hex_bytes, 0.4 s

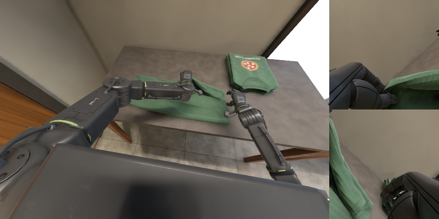R 368 518 374, 6 85 53, 10 -53 84, 45, tips 13 10 104, 18 68 105, 4 68 105, -11 69 102, -23 71 92. L 140 492 507, 9 82 56, -13 57 -81, 0, tips 20 -37 105, 16 -47 107, 4 -38 104, -10 -38 102, -23 -40 92. Base. Camera 586, 0 86 50, 100 0 0

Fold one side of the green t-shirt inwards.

8A27E47E478A7D18597128008008008008008008008008008008008008008008007C37747D17B88057FDFFF800800800800800800800800800800800800800800800800800800
